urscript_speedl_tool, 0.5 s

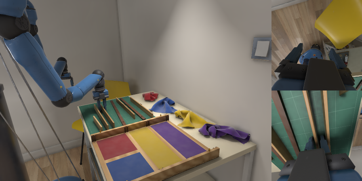R -252 469 1123, 0 100 0, -91 0 -40, 26. L -632 421 1535, 0 100 1, 100 0 2, 94. Base. Camera 1286, -2 31 95, 100 7 0

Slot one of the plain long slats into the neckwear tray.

speedl(in_tool([0.000, 0.000, 0.003, 0.00, 0.00, 0.00]), a=5) # right
rq_move(255) # right
speedl(in_tool([0.000, 0.000, 0.000, 0.00, 0.00, 0.00]), a=5) # left
rq_move(0) # left
set_base([0.000, 0.000, 0.000])
